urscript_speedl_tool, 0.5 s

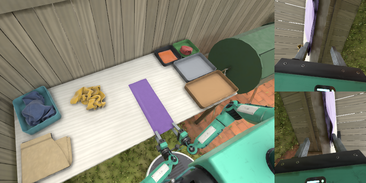R 298 1092 370, -49 25 83, -11 -97 23, 63. L 165 1092 304, -36 25 90, 11 97 -23, 63. Base. Camera 1067, 2 85 53, 100 -2 0

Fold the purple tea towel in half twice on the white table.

speedl(in_tool([0.001, -0.003, -0.018, 0.00, 0.00, 0.00]), a=5) # right
rq_move(112) # right
speedl(in_tool([0.000, 0.004, -0.021, 0.00, 0.00, 0.00]), a=5) # left
rq_move(112) # left
set_base([0.000, 0.000, 0.000])
